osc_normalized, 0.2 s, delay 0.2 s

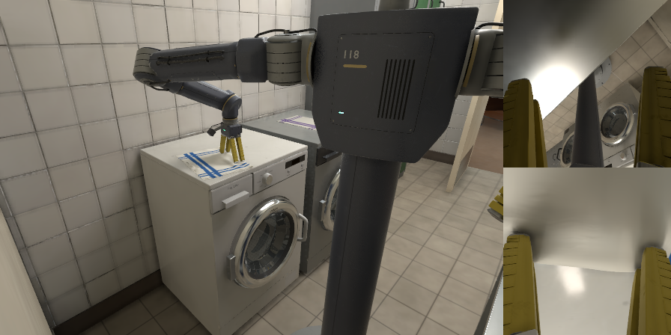R -181 -590 852, 0 0 -100, -48 -88 0, 110. L 465 250 1171, 0 0 -100, 56 -83 0, 110. Camera 789 111 1319, -78 -48 -40, -52 85 -1

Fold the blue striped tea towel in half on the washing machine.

[0.014, 0.048, 0.000, 0.000, 0.000, -0.228, -1.00, 0.000, 0.000, 0.000, 0.000, 0.000, 0.000, -1.00]
